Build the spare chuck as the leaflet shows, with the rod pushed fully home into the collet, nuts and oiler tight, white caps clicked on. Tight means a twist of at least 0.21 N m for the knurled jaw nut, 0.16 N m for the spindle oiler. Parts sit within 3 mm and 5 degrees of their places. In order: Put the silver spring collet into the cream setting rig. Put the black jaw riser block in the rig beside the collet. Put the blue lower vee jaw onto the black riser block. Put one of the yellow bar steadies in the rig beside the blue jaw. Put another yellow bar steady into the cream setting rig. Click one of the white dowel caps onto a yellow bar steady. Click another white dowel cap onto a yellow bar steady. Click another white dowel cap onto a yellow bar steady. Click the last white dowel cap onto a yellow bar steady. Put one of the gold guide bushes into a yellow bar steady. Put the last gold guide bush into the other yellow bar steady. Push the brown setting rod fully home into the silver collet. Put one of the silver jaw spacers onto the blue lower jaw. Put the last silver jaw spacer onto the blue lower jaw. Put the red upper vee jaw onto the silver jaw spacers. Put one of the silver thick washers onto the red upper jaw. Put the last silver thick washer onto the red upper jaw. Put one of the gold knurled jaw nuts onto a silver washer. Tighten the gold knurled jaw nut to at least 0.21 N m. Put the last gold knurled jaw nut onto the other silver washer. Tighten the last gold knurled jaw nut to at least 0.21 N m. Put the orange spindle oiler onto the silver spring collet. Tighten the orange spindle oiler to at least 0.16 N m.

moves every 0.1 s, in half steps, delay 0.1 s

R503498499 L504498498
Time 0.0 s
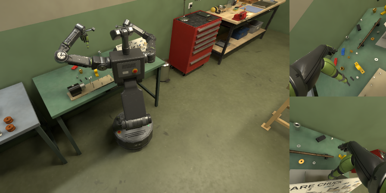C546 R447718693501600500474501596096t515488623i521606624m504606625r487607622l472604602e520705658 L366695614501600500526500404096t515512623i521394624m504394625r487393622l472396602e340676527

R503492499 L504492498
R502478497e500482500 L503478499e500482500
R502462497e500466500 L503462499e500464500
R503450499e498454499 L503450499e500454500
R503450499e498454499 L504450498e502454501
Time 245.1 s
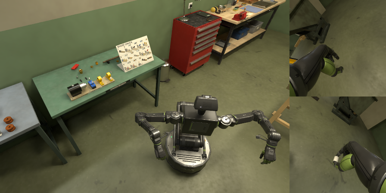C546 R535823394499600500539500408006t515532624i515562625m507545563r490543556l478542551e491801477 L734824386500600499529501596018t515476624i515431626m507456574r490459566l479461559e758797479

R500466498e500466500 L498466498e500464502
R500462498e500460500 L498460498e500460500
R498456498e500454500 L500454498e500454500
R498450500e500452500 L500450498e500452500
R500444500e500454496 L500446498e500454498
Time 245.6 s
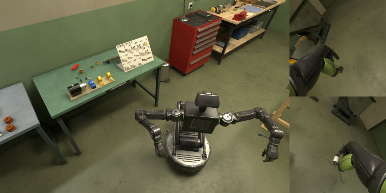C546 R535811394499600500539500408006t515532624i515562625m507545563r490543556l478542551e491790477 L734811386500600499529501596018t515476624i515431626m507456574r490459566l479461559e758786479

R500446498e499456494 L500446498e502458496
R500452498e500456496 L500450498e500458498
R500456498e500456500 L500454498e500458500
R500458498e500456500 L498458498e500458500
R500458498e500456500 L498458498e500456500
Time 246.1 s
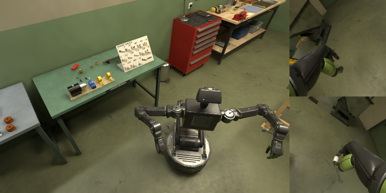C546 R535798394499600500539500408006t515532624i515562625m507545563r490543556l478542551e491777476 L734798386500600499529501596018t515476624i515431626m507456574r490459566l479461559e758774479

R500458498e500456500 L500456498e500456500
R500456498e500456500 L500456498e500456500
R500456498e500456500 L500456498e500456500
R500458498e500456500 L500458498e500456502
R498458498e500456500 L500456498e500454502
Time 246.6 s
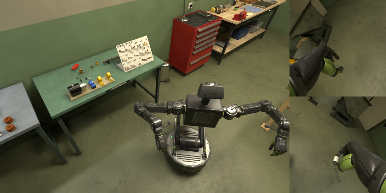C546 R535787394499600500539500408006t515532624i515562625m507545563r490543556l478542551e491765476 L734787386500600499529501596018t515476624i515431626m507456574r490459566l479461559e758762479

R498454500e500454500 L500454498e500454500
R500452500e500454500 L498452500e500456500
R500454498e500454498 L498452500e500456500
R500458498e500456500 L500456498e500454500
R500456498e500456500 L500458498e500454500
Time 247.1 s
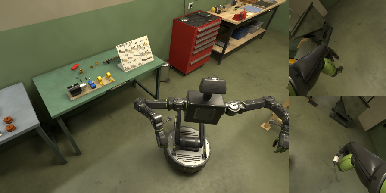C546 R535774394499600500539500408006t515532624i515562625m507545563r490543556l478542551e491753476 L734774387500600499529501596018t515476624i515431626m507456574r490459566l479461559e758749479

R498454498e500454500 L500456498e500454500
R498454498e500454500 L500452498e500454500
R500454498e500454500 L500452498e500456500
R500456500e500456500 L498454498e500456500
R500460500e500458500 L498460498e500458502
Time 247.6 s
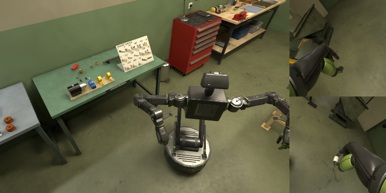C546 R535762394499600500539500408006t515532624i515562625m507545563r490543556l478542551e491740476 L734762386500600499529501596018t515476624i515431626m507456574r490459566l479461559e758737479

R500456498e500458498 L500456500e500458500
R500454498e500456498 L500454500e500456500
R500456498e500454500 L500456498e500456500
R498456500e500454502 L500456498e500456500
R498454500e500456500 L500454498e500456500
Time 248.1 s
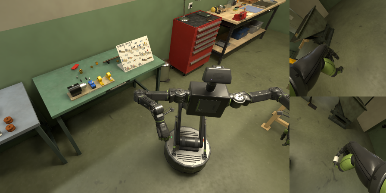C546 R535749394499600500539500408006t515532624i515562625m507545563r490543556l478542551e491728477 L734749386500600499529501596018t515476624i515431626m507456574r490459566l479461559e758725479

R500456500e500458500 L498456500e500456500
R500456498e500456498 L498454500e500456500
R500456498e500456500 L500454500e500456500
R500456498e500456500 L500456498e500456500
R500456500e500456500 L500456498e500456500
